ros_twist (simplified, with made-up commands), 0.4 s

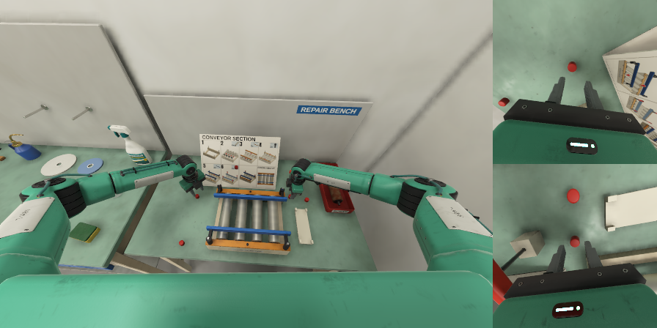R 585 -246 907, 0 0 -100, -100 8 0, 39. L 586 250 931, 0 -1 -100, 72 -70 1, 39. Base. Camera 135 -1 1674, 65 -1 -76, -1 -100 0

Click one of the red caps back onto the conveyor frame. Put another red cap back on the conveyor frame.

right_twist: {linear: {x: 0.000, y: 0.001, z: 0.000}, angular: {x: 0.00, y: 0.00, z: 0.00}}
right_gripper: {position: 0.039}
left_twist: {linear: {x: 0.009, y: 0.042, z: -0.054}, angular: {x: -0.01, y: -0.01, z: 0.37}}
left_gripper: {position: 0.039}
cmd_vel: {linear: {x: 0.000, y: 0.000}, angular: {z: 0.000}}
